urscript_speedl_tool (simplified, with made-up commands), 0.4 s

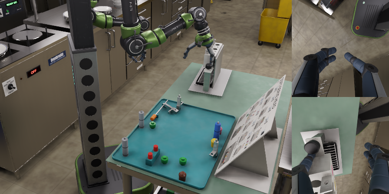R 269 701 1549, -18 98 7, -91 -20 36, 124, tips 0 -73 144, 12 68 147, -12 68 147. L -47 862 1908, 18 98 7, -93 19 -33, 20, tips 0 19 145, 12 -18 147, -12 -18 147. Base. Camera 1772, 0 51 86, 100 0 0

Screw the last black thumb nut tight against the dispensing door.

right: speedl(in_tool([0.011, -0.019, -0.004, 0.00, 0.00, 0.00]), a=5)
right: rq_move(8)
right: set_thumb([0.000, 0.009, 0.004])
right: set_index([0.000, 0.000, 0.000])
right: set_middle([0.000, 0.000, 0.000])
left: speedl(in_tool([0.000, 0.000, 0.000, 0.00, 0.00, 0.00]), a=5)
left: rq_move(213)
left: set_thumb([0.000, 0.000, 0.000])
left: set_index([0.000, 0.000, 0.000])
left: set_middle([0.000, 0.000, 0.000])
set_base([0.000, 0.000, 0.000])
